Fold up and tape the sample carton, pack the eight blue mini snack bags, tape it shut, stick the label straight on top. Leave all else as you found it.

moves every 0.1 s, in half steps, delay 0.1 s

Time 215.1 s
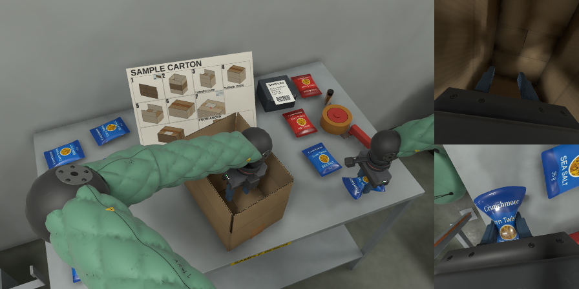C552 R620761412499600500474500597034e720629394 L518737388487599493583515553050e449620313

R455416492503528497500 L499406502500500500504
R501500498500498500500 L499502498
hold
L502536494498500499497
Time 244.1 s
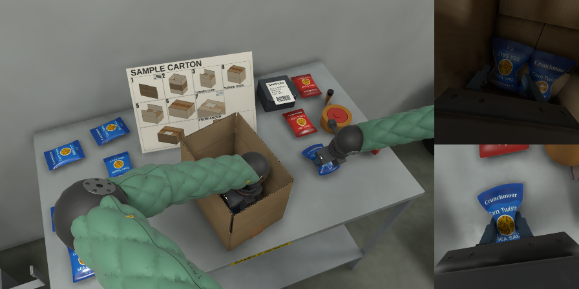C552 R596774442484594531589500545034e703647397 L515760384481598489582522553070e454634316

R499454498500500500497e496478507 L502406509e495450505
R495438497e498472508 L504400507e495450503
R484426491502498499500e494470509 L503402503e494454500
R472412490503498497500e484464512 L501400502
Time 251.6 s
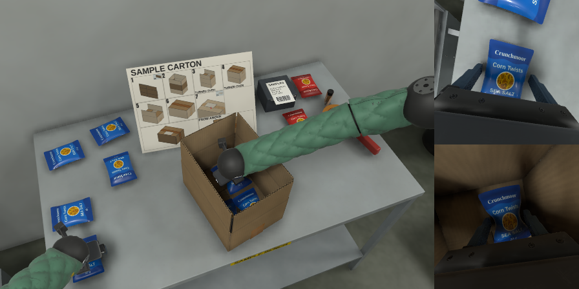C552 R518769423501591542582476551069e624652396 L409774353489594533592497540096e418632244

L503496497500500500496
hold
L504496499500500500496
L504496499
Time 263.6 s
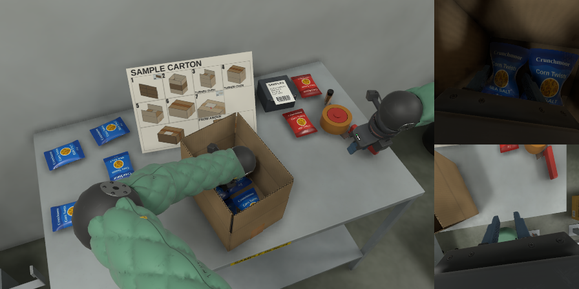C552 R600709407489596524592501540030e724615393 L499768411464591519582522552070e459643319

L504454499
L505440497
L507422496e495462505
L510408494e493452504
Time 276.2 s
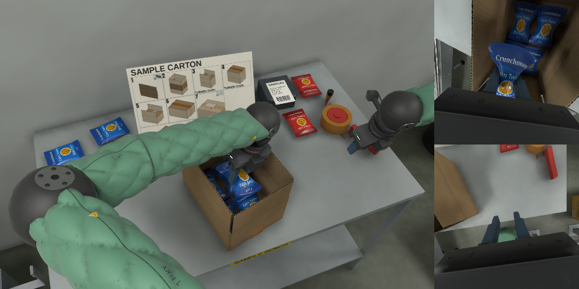C552 R600709407489596524592501540030e724615393 L517725387481597488582523553029e447622311

L498590493e521554516
L500590492e523552516
L498590491
L497590487
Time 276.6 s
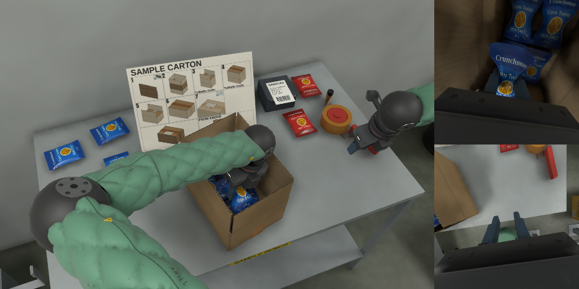C552 R600709407489596524592501540030e724615392 L517745386481597488582523553029e450632313

L495580486
L495564486
L495546488
L497534489
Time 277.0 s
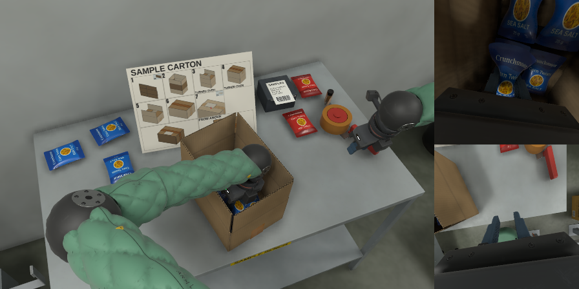C552 R600709407489596524592501540030e724615393 L516759384481597488582523553029e452641312

L497516495
hold
hold
hold
hold
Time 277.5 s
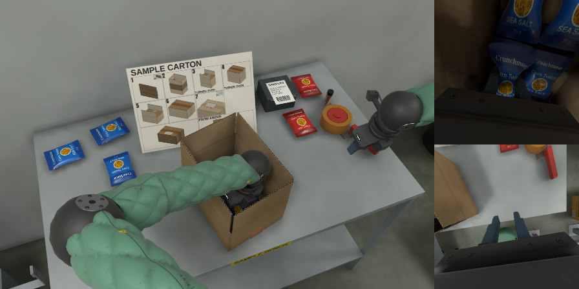C552 R600709407489596524592501540030e724615393 L516762383481597489582522553029e453643312

hold
L497498495
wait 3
L499500498500500500540
L498500499500500500540
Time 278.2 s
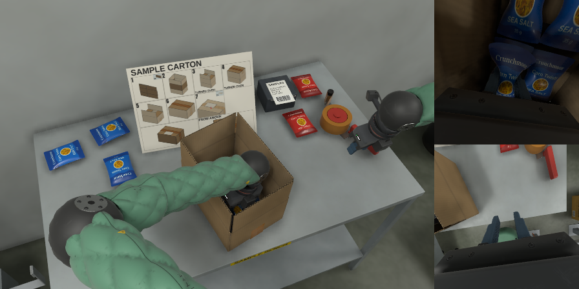C552 R600709407489596524592501540030e724615393 L515762383481597489582522553029e452643312

L501500498500500500533
L501498498
hold
hold
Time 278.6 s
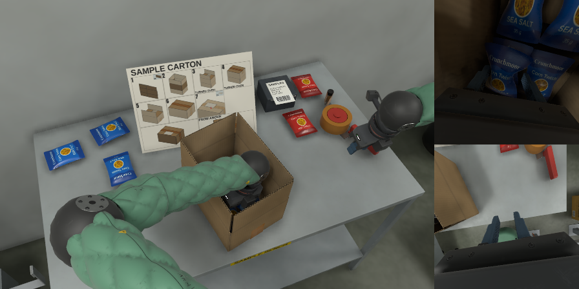C552 R600709407489596524592501540030e724615393 L515762383481597488582523553070e453643312

hold
hold
hold
hold
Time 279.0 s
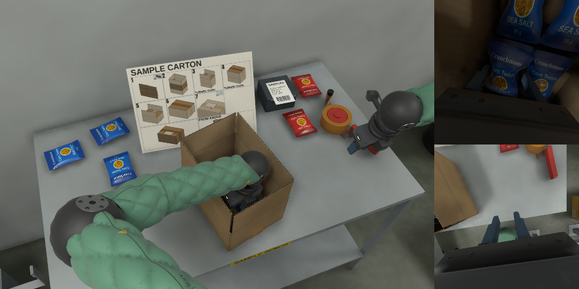C552 R600709407489596524592501540030e724615393 L515762383481597488582523553070e453643312

L500484500e508494510
L501470502
L502452507
L502440509
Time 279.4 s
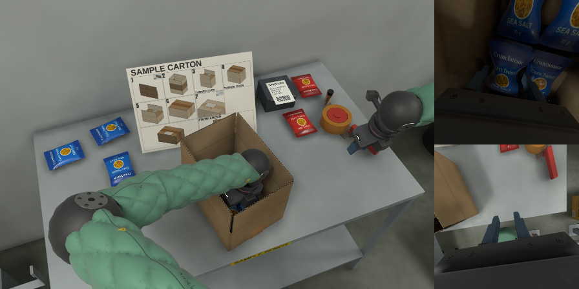C552 R600709407489596524592501540030e724615393 L516759384481597488582523553070e452639313

L501422511
L504408507
L505398505e495450505
L506402502500500500500e497450505
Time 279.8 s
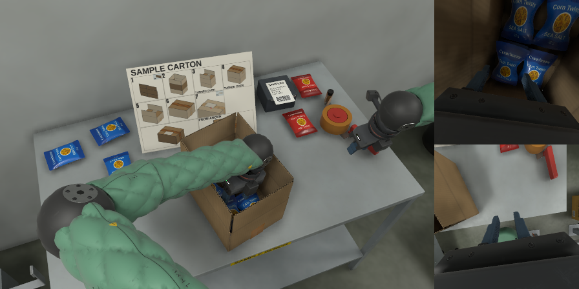C552 R600709407489596524592501540030e724615393 L516742386481597489582522553070e449630312

L501404502
L499404504
L497404505
L491408504500500500504
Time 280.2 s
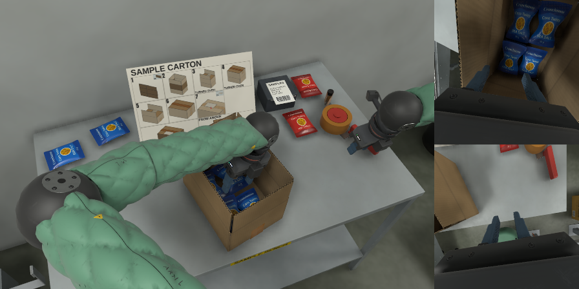C552 R600709407489596524592501540030e724615393 L517723387481597489582522553070e447620310

L474412512502502499500e489458489
L454424519504502499509e486462484
L430444529506502500500e483476479
L418466530508504500506e480490474
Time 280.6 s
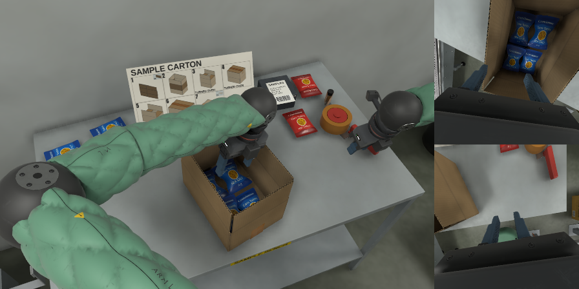C552 R600709407489596524592501540030e724615393 L510706391481598491582521553079e442611305

L409488530509504498500e479502472
L409500530509504498505e482508474
L405508530509504498500
L409510530511504499506
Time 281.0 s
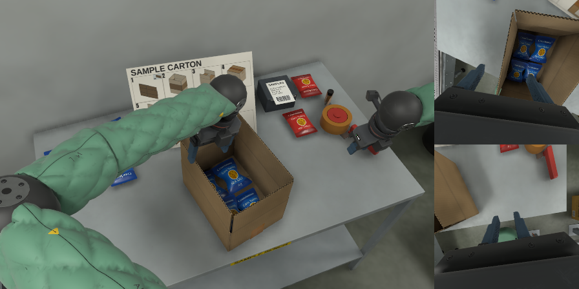C552 R600709406489596524592501540030e724615393 L492705398482598498584517551090e437611298

L412514528510504501500
L412518528510504501505
L411520530511504499500
L414524529511504499504
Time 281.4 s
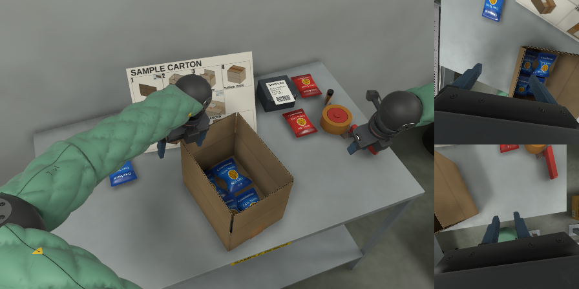C552 R600709407489596524592501540030e724615393 L473709404483598504586513550101e434614292

L416530529511504499500e501528502
L419534530511504499503e505528505
L422538529510506501500e508534510
L424542527510506501500e510536511
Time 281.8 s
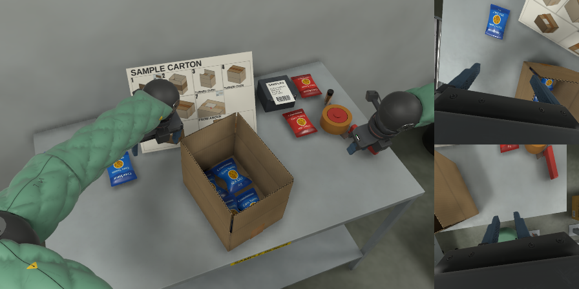C552 R600708407489596524592501540030e724615393 L456715411484598512587508548108e433618290

L431556527511504499500e512548516
L438556531511504499500
L444566531511504499500
L449568530511504499500
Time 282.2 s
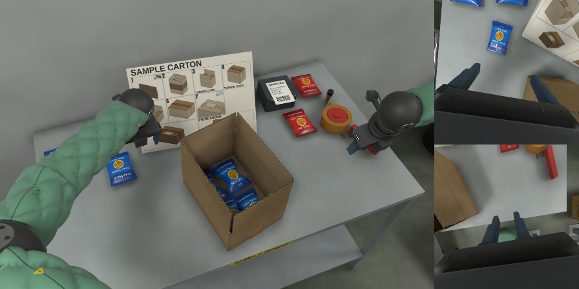C552 R600709406489596524592500540030e724616392 L442727417485597519589505545108e434626291

L452578526511504499500
L456578525510504501500
L454578525510504501500
L455574523511504499500
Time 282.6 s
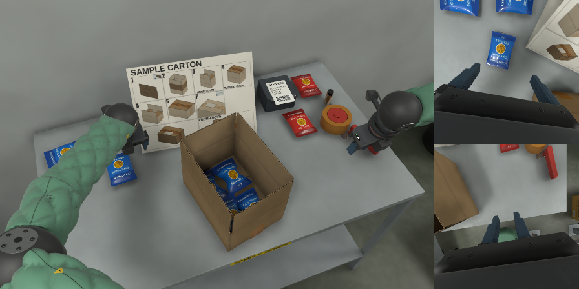C552 R600709406489596524592500540030e724616392 L431743424487596525590501543108e438637295

L462566519511504499500
L469554515508504500500
L478538513506502502500
L487526511504502501500
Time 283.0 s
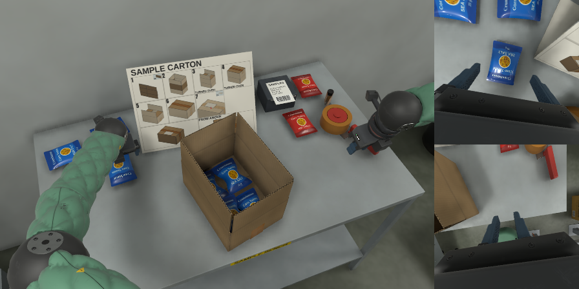C552 R599709407489596524592500540030e724616392 L423757428488594531592498540108e443647298

L493512504
L498500499502500501500
hold
hold
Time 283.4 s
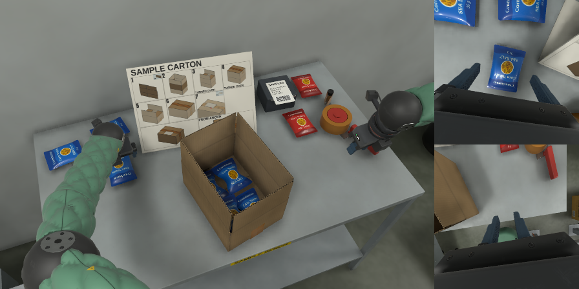C552 R600709407489596524592501540030e724616392 L421760429489594532592497540108e444649299

hold
L502496499
L504494499
L504494499
hold
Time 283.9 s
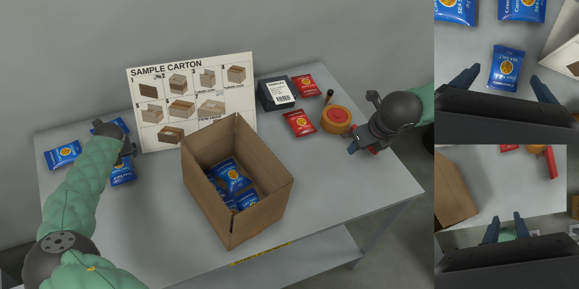C552 R600709407489596524592500540030e724616392 L422760429488594533592497540108e444649299

hold
L502502499
L502510499
L502518501
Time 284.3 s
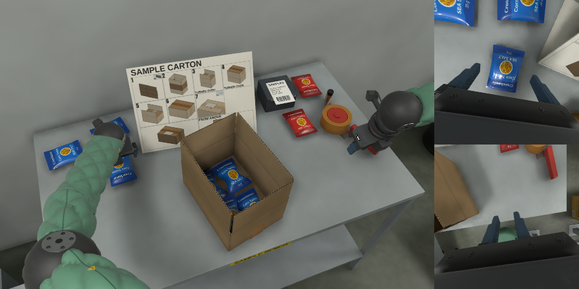C552 R600709406489596524592500540030e724616392 L422761430489594533592497540108e445650300

L500524500e537530533
L502536501
L501540502500498500497
L504538501
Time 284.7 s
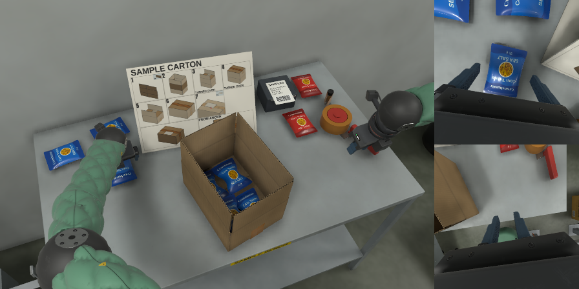C552 R600709407489596524592500540030e724615392 L422768431489594532592497540108e449654303

L500528500502498501506
L501520498
L501512498
L501504496
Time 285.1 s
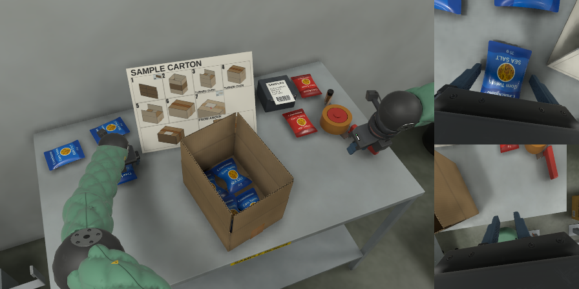C552 R600709406489596524592501540030e724615392 L422774431488594533591497541104e452658305

hold
hold
hold
L501496498500500500460
L501496498500500500460
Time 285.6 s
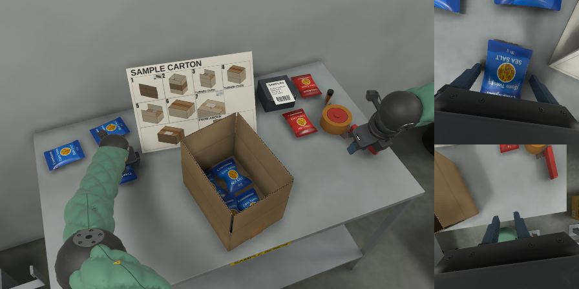C552 R600709407489596524592501540030e724615392 L422774431488594533591497541104e452658305

L503496497500500500460
L501494496500500500460
L501494496500500500490
L501494496500500500490
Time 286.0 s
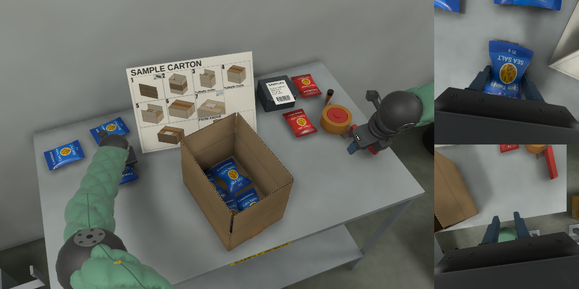C552 R600709407489596524592501540030e724615392 L422774431489594533591497541050e452658305

L503496497499500502490
hold
hold
hold
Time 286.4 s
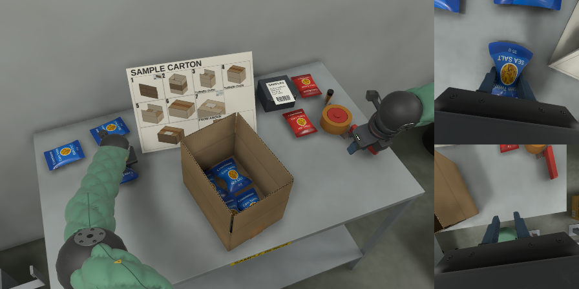C552 R600709407489596524592501540030e724615392 L422774431488594532591498541041e452658305

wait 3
L501484498
L501470498
L501450496500500500497
L504436493501500498496
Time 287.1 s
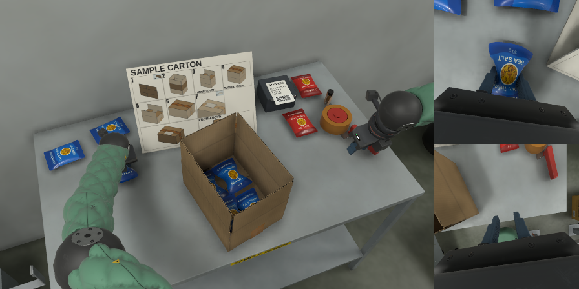C552 R600709407489596524592501540030e724615392 L422771431488594532591498541041e450655303

L517420490503498497509
L526412486503498497497
L535406485503498497500
L538412483502498494497
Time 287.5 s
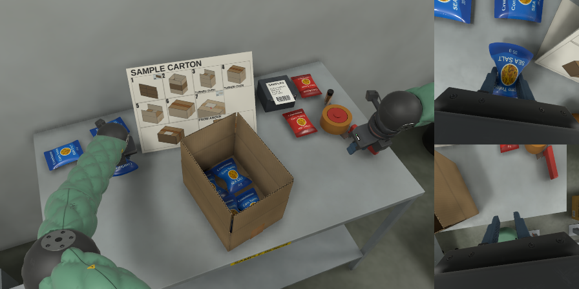C552 R600709406489596524592501540030e724615392 L426755429489593534591495542041e441644296

L540412484502496494497e482460489
L541410486502496492500e484458490
L543410487502496492500
L543410485502496494500
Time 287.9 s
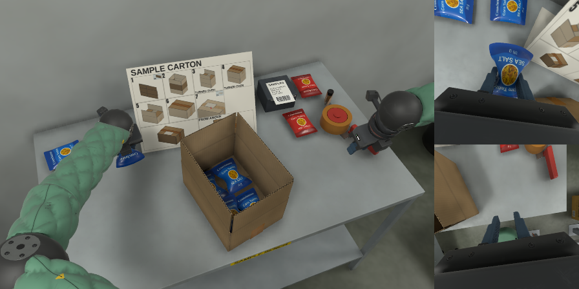C552 R600709406489596524592501540030e724616392 L434738427492593535589491544034e434633290

L550412484503496495500
L556416484504496493500
L564426484502496492500
L573434484502498494500
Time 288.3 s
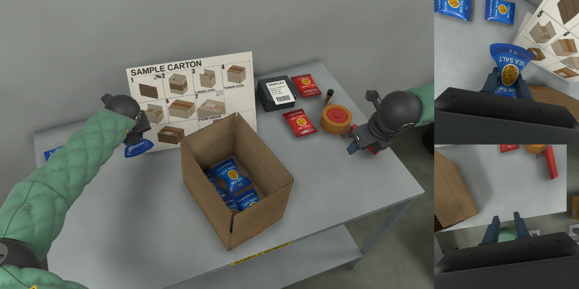C552 R600709406489596524592501540030e724616392 L444721424495593538587486547034e430625284

L582442487502498494500e505478514
L587448486502496494500
L592456489502496494500
L592466489501498496500
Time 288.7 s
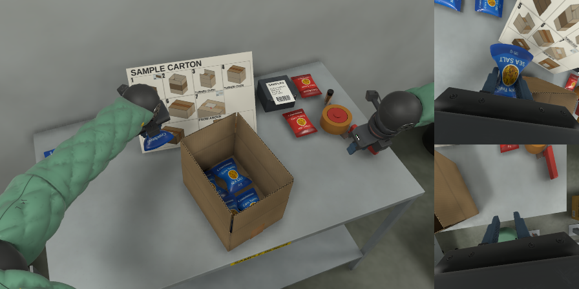C552 R600709406489596524592500540030e724616392 L461710421497592539586482549034e430620284

L594472490501498496500
L598476491503498495500
L595478492503498495500e521500539
L599480495502498494500e524496544
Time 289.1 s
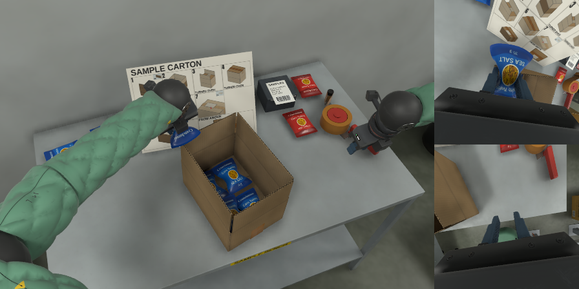C552 R600709407489596524592501540030e724616392 L480705420499591540584479550034e431619287

L598482497501498496500
L597490495501498496500
L595502494501498496500
L587518492503498497500
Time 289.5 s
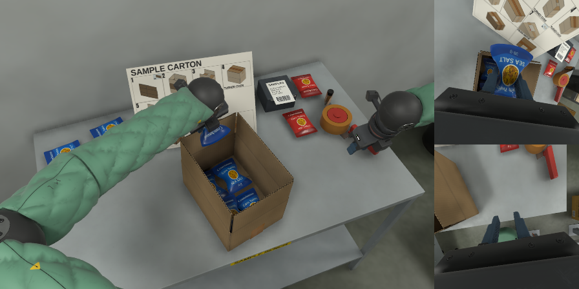C552 R600709407489596524592501540030e724616392 L500702419501591541583476551034e436619295

L572542492503498497500e532534544
L558564493501498496500e531542539
L535582495e529552532
L513590497e525558523
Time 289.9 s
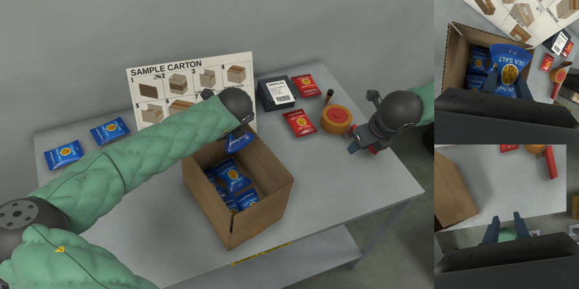C552 R600709407489596524592501540030e724615393 L514713419502591542581474552034e440626301

L502594499e524558519
L499592498e523558516
L501592498e524558519
L503588503e530558520
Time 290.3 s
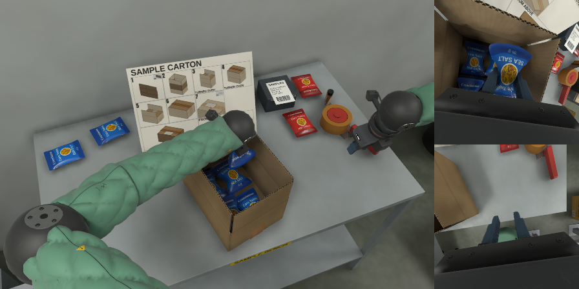C552 R600709407489596524592501540030e724616392 L515733419503591542581474552034e444637303

L503590505e534558521
L501590504e534558521
L501580504e532554521
L500562506e530544518
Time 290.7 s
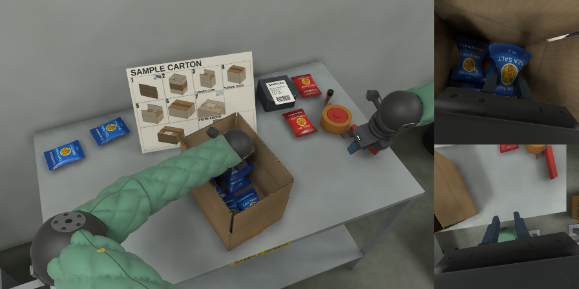C552 R600709407489596524592501540030e724616392 L516752420503591542581474552034e449648306

L502542507e528532518
L503534503e524528517
L502514501e517518513
Le512510509
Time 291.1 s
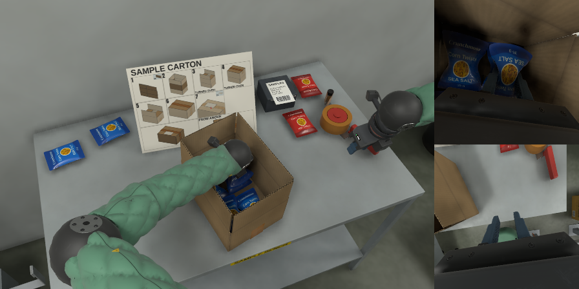C552 R600709407489596524592501540030e724616392 L516761422503591542581474552034e452652307

hold
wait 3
L499498498
L497498497
hold
